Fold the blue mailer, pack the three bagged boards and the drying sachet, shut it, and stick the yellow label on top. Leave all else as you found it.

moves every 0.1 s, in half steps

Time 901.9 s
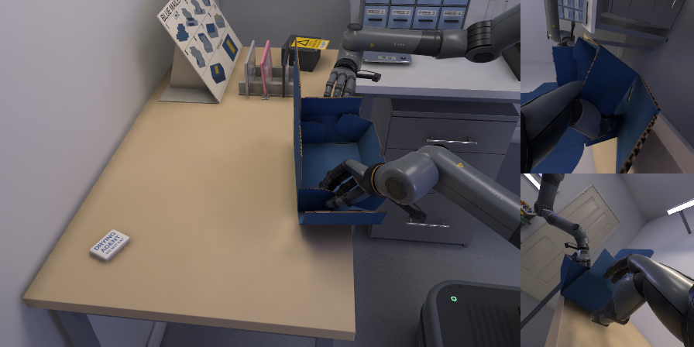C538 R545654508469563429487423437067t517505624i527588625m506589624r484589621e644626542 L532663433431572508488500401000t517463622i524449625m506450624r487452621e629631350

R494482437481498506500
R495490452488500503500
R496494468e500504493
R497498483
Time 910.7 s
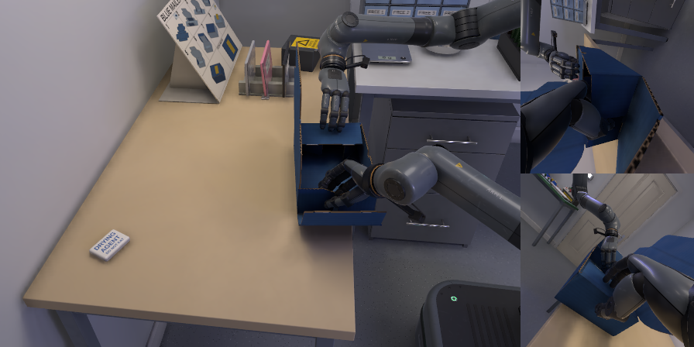C538 R540654491487591462497461408043t517517623i526577624m506577624r485576621e630616543 L532664433431572509488500401000t517462622i524448624m506450624r487451620e628630350

R501510498i500499501
R501500498
R500494500
R500490503m500499500 L500508500
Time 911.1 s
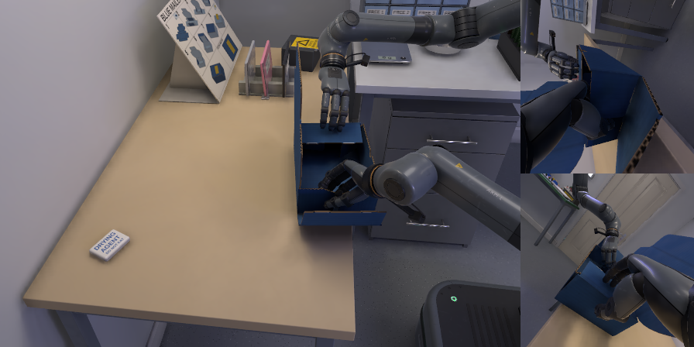C538 R540653491488592463497463407045t517516623i526577625m506578625r485578621e630616543 L532664433431572509488500401000t517462622i524448624m506450624r487451620e629630350

hold
L499508502
hold
Li498521489r500501500
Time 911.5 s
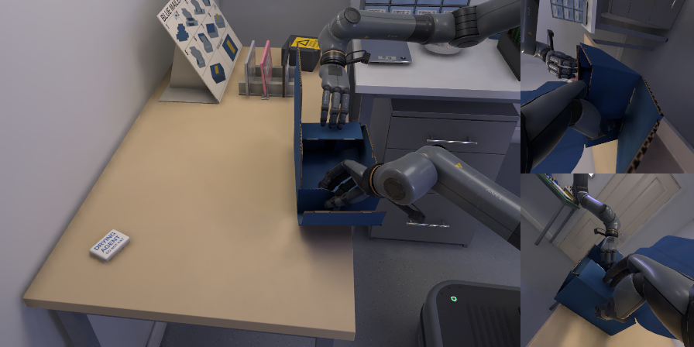C538 R540652492488593464497464407045t517516623i526577625m506577624r485578621e630616544 L532664433431572509488500401000t517462622i524448624m506450624r487451620e629630350

Ri500501500
R498508499
R498514499
R500522497e500500500
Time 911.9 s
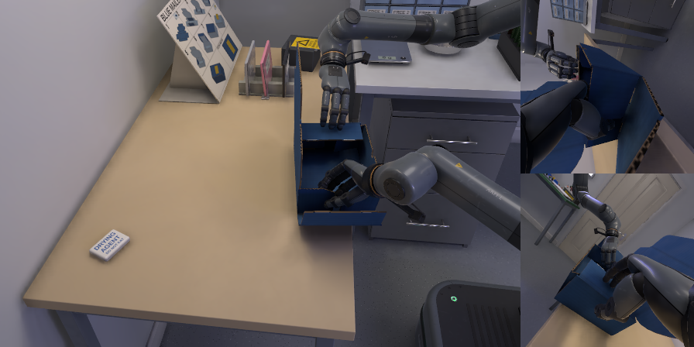C538 R540652492488592464497463407045t517516623i526578625m506577624r485578621e630616544 L532664433431572509488500401000t517462622i524448624m506450624r487451621e629630350

R499532494i500499500
R499538494
R499534492i500498500 L498508499
R499528494i500498500m500501501
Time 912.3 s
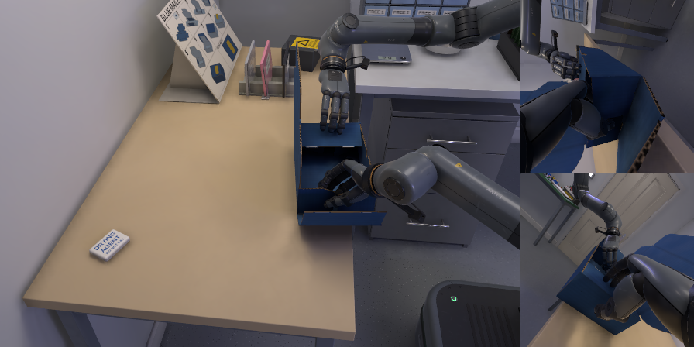C538 R540655491487592463497462408046t517516623i526579625m506577624r485578621e630616543 L532664433431572509488500401000t517462622i524448624m506450624r487451621e629630350

hold
Ri500497500 Lt505472487r500503499
hold
Rt500498500i500498500m500502502r500502500
R500518497m500503502
R500512500
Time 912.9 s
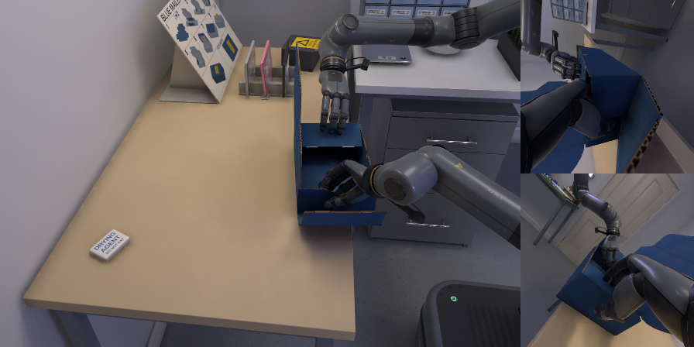C538 R540655491487592462497462408048t517515623i527579625m506580625r485579621e630616543 L532664433431572509488500401000t517462622i524448624m506450624r487451621e629630350

R499502502
R500490503
R499482504 L500508500
R499484504m500499499
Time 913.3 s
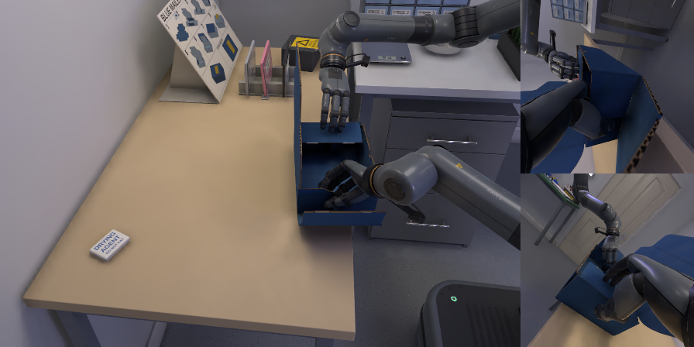C538 R540653491488592464497463407049t517514623i526578625m506581626r484580621e630615544 L532664433431572509488500401000t517462622i524448624m506450624r487451621e629630350

R499492502 L499508502
hold
hold
Ri500501500
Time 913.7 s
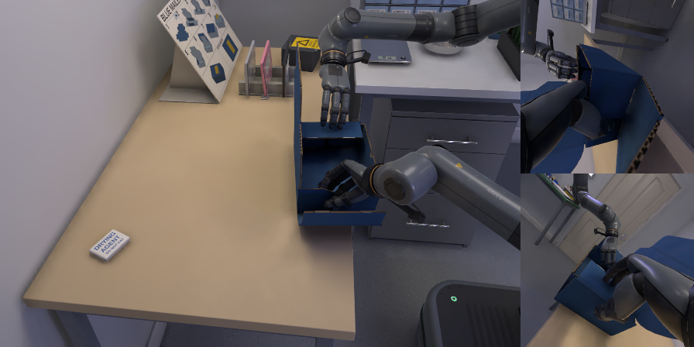C538 R540652492488593464497464407048t517514623i526578625m506580625r484580621e630615544 L532664433431572509488500401000t517462622i524448624m506450624r487451621e629630350

hold
R498508499
R500514497
R500522497
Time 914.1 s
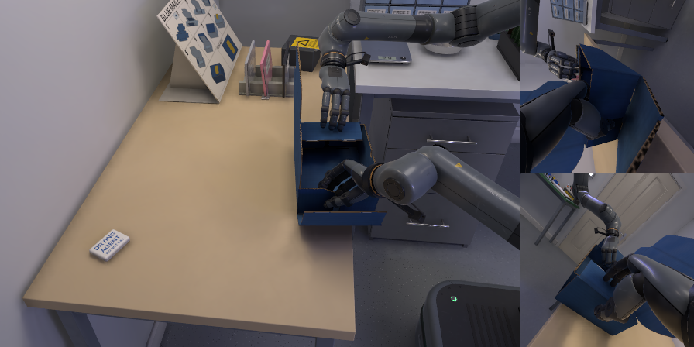C538 R540653491488592464497463407049t517514623i527580625m506580625r484580621e630615544 L532664433431572509488500401000t517462622i524448624m506450624r487451621e629630350

R498528496
R500528497
R500526497
R498520496i500498500 L498508499
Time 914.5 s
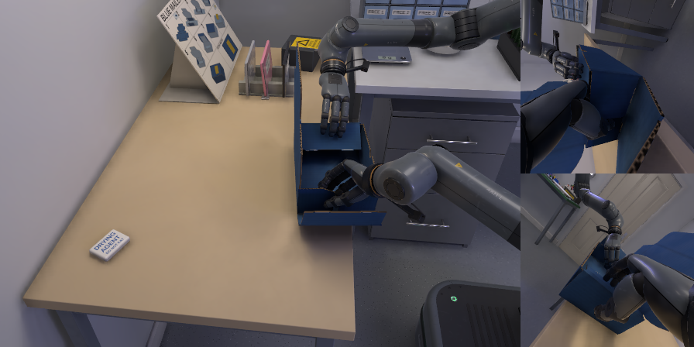C538 R541657491488592464497463407049t517514623i527580625m506580624r484580621e630617543 L532664433431572509488500401000t517462622i524448624m506450624r487451621e629630350

hold
hold
hold
L497506500
L496504499
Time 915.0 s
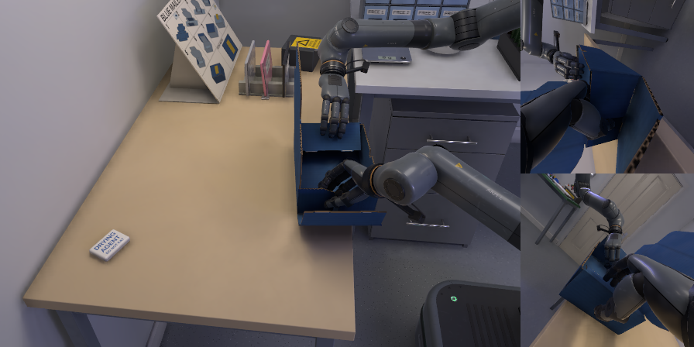C538 R540658491488593464497463407049t517514623i527580625m506580624r484580621e630617542 L532664433431572509488500401000t517462622i524448624m506450624r487451621e629630350

L493502500
L493500500
Ri500498500
R499504502 L497504500
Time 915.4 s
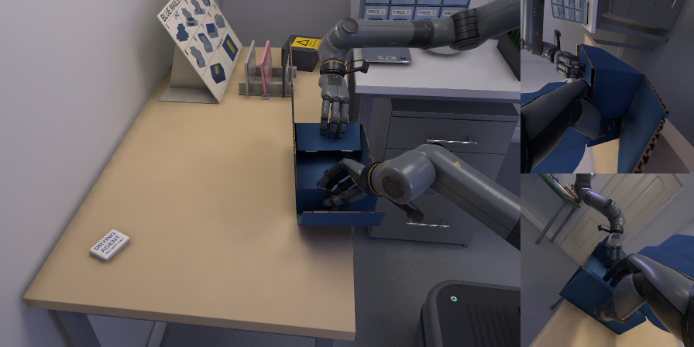C538 R540658490488593464497464407049t517514623i527580625m506580624r484580621e630617542 L531663433431572509488500401000t517462622i524448624m506449624r487451621e628630350

hold
hold
R496504502504500501500t500504500i500499500m500496500r500496500
R494506501508498499500t500505500i500500501m500495500r500495500
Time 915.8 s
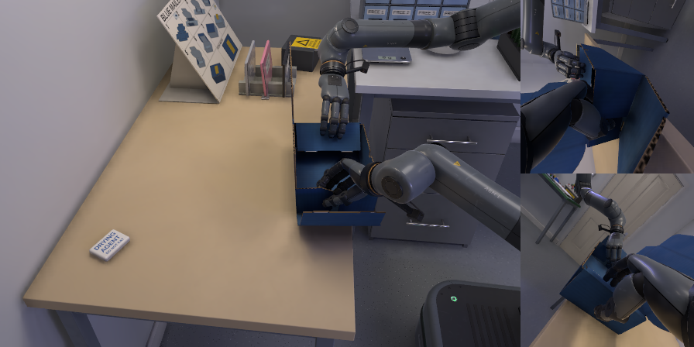C538 R540658491488593465497464407048t517515623i527580625m506579625r485579621e630617542 L531663433431572509488500401000t517462622i524448624m506449624r487451621e628630350

R490508500513498499500t500505500i500500501m500499500r500495500
R488510499516498499500t500504500i500500499m500501500r500495500
R488508499518498498500t500504500i500500499r500495500
R488510499520498500500r500495500 L499506502
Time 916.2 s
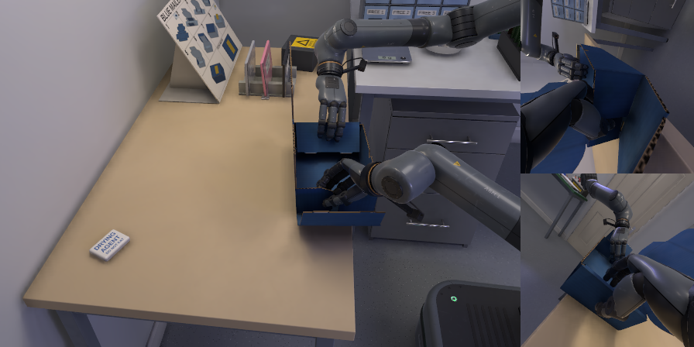C538 R539659491489596473498473404043t517520624i527580625m506579625r485573621e627615542 L531663433431572509488500401000t517462622i524448624m506449624r487451621e628630350

R490514500524500497500t500503500r500501500
R493520503530502497500t500503500r500501500
R495520504530504497500t500503500
R498520503527504497500t500503500
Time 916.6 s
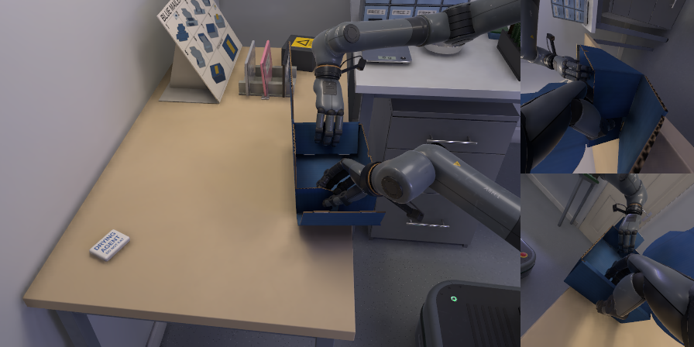C538 R537662491490599492498492400040t517523624i527580624m506579625r485574621e624612541 L531663433431572509488500401000t517462622i524448624m506449624r487451621e628630350

R499514502518502498500t500503500
R499508502508500499500t500503500r500499500
Rt500503500
R499504502498500499500t500503500
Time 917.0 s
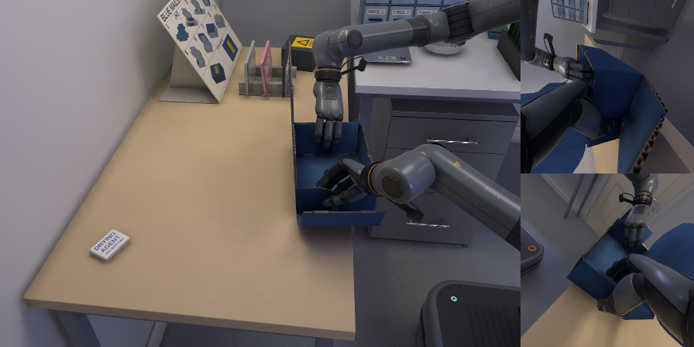C538 R537664492491600503497503400036t517527624i527580624m506579625r485575621e623611541 L531663433431572509488500401000t517462622i524448624m506449624r487451621e628630350

R499502504488500499500r500499500
R499500504480500500500t500502500
R498498506474498501500t500502500r500499500
R498498506470498501500t500503500r500499500
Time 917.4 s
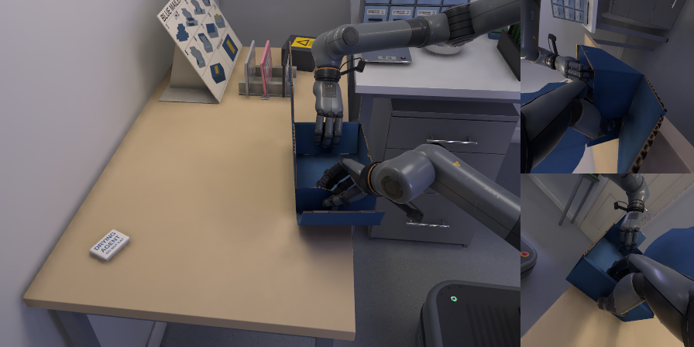C538 R537663492491599490498490401033t517530624i527580624m506579625r485576621e624613541 L531663433431572509488500401000t517462622i524448624m506449624r487451621e628630350

R498498506468498499500
R498498506470498501500t500503499i500497500m500498500
R499498504477498501500t501515495i499490499m500494499r500496499
R499498502483498500500t503527489i499483498m500491498r500494499 L500504497
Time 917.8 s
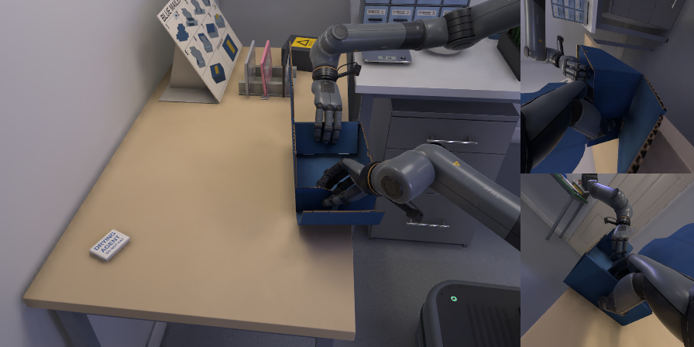C538 R537663493491595471500471404032t517531624i527579624m506579625r485576622e625615539 L531663433431572509488500401000t517462622i524448624m506449624r487451621e627630350

R498498499490500500500t504529487i499483497m500491498r500494499
Rt503524489i499485497m500491498r500493499 L500506500
Rt503522490i499485496
Rm500492498r500493498
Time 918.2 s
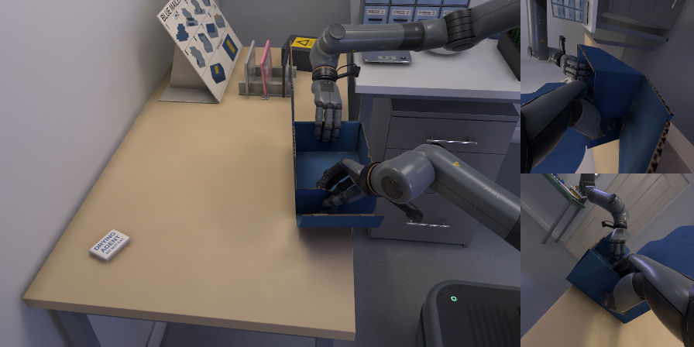C538 R537663493491594466500466406017t517539621i526572624m506573624r485572621e625615539 L531663433431572509488500401000t517462622i524448624m506450624r487452621e628630350

hold
R498500496507500500500i499486497
R498502496517500500500r500494499e497488510
R499504494526502499500
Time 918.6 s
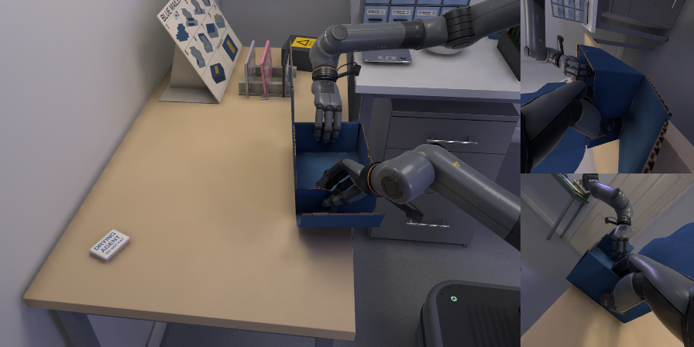C538 R537663493491596474500474403016t517539621i526572624m506572623r485571620e624614540 L531663433431572509488500401000t517462622i524448624m506450624r487451621e628630350

R500506493533504499500
R500510493537504500500t504526488i499486496m500493498
R499514494540504499500
R500516497536504498500t505528487i499487497m500495500
